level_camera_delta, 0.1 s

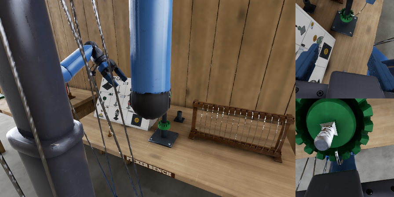R 43 340 675, 0 100 0, 90 0 -44, 1. L -151 252 813, 64 74 -21, -32 0 -95, 94. Base. Camera 1309, -1 40 92, 100 3 0

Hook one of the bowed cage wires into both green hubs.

R500504500500500500499
